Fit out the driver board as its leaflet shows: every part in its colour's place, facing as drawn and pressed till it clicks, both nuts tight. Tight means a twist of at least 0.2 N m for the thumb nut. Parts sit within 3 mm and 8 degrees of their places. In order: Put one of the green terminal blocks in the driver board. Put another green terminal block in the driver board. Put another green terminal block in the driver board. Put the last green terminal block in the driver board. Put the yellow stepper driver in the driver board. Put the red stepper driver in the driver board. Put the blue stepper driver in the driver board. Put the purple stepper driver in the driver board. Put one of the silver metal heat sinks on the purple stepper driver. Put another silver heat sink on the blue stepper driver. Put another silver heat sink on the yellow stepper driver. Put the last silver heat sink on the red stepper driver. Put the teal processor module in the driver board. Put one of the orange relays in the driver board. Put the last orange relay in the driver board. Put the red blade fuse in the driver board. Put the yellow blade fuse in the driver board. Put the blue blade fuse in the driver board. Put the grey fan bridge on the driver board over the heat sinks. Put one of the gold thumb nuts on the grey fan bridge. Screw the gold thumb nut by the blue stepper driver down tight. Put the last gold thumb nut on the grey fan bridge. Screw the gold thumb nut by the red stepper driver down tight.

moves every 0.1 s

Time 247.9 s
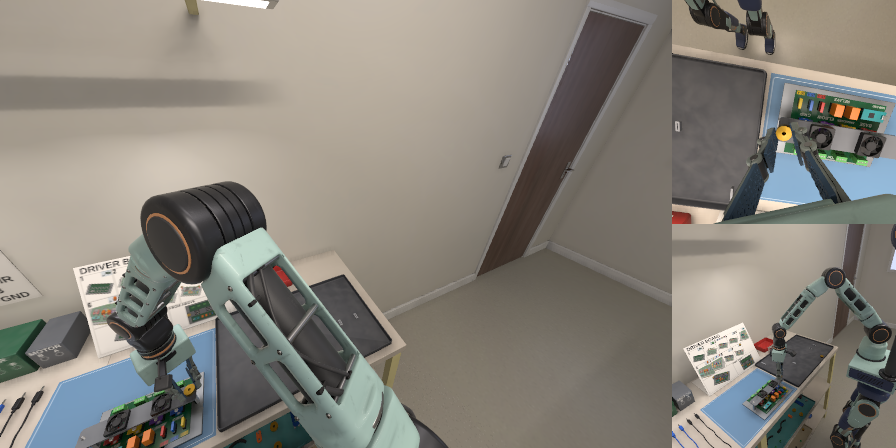C531 R405663321500600500429500430024e464532301

R500500499500553500500
R500500499500553500500
R500500499500553500500
R500501499500552500500
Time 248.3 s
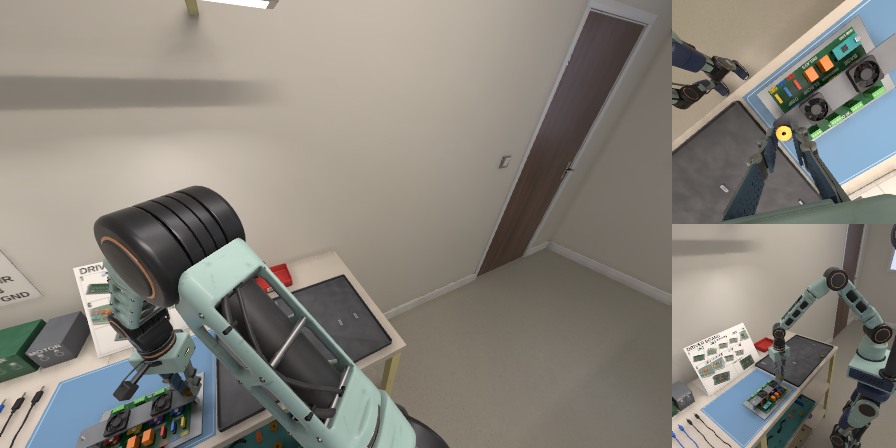C531 R405663322500600500400500504024e461532294

R500501499500552500500
R500501499500554500500e494501486
R500501499500553500500
R500501499500553500500
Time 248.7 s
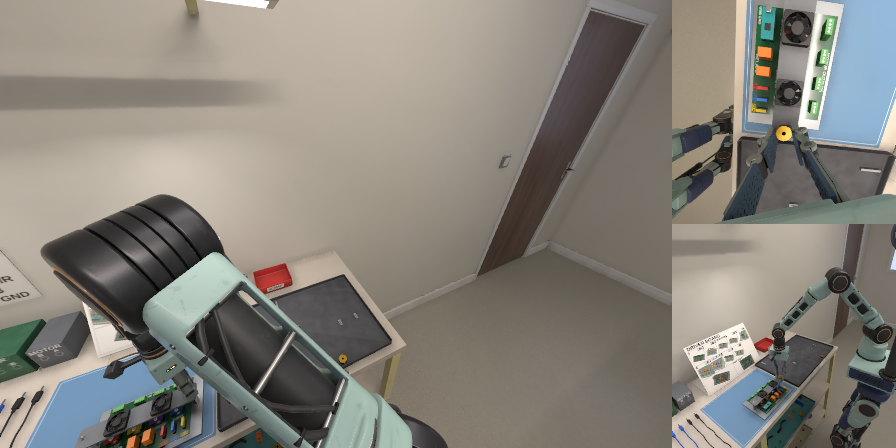C531 R405663322500600500434500575024e458532287

R500501499500552500500
R500501499500553500500
R499501499500553500500
R499501499500553500500
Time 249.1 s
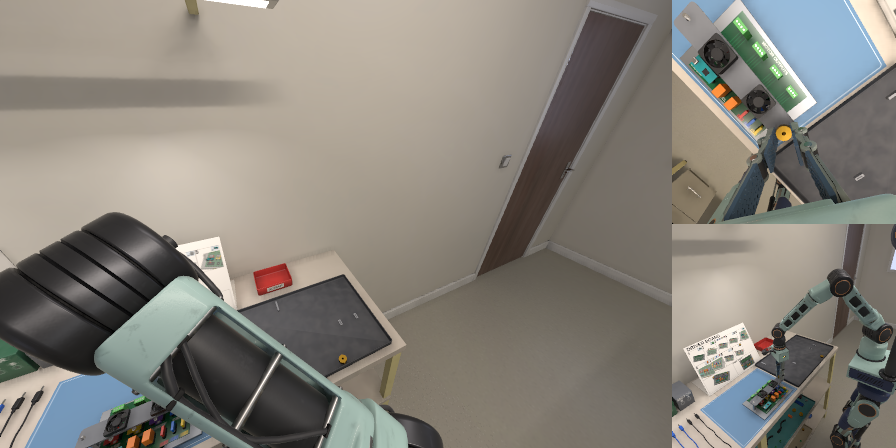C531 R405663322500600500508500600024e455533280

R499501499500541500500
R499501499500520500500
hold
hold
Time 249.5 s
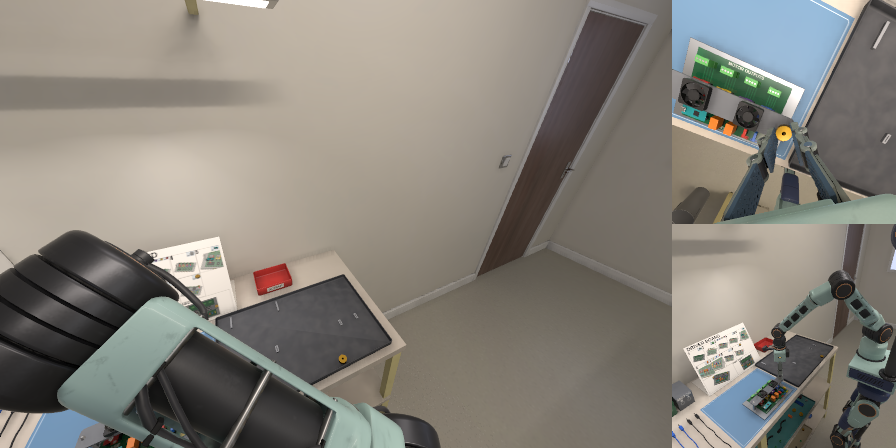C531 R405663321500600500544500590024e453534277

R499501499500500499510
R499501499500500500507
R499501499500499500500
hold
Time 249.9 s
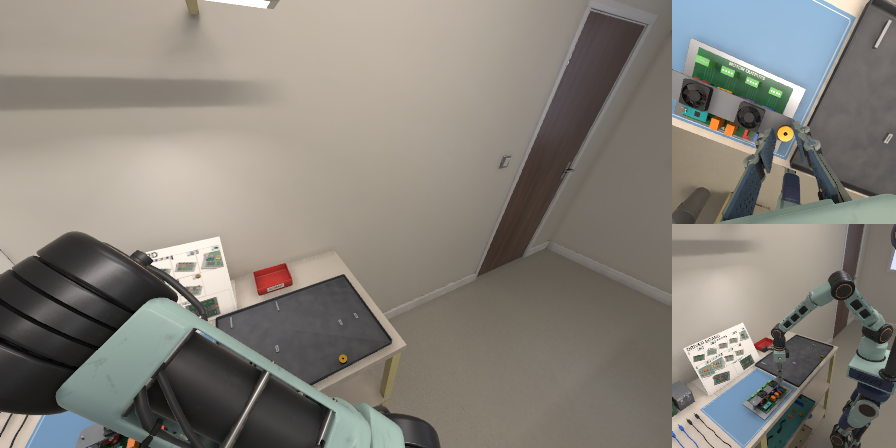C531 R405663321500600500544500590032e453535277

R501500501500495500500
R501500500500477500500
R501499500500458500500
R500499501500448500500
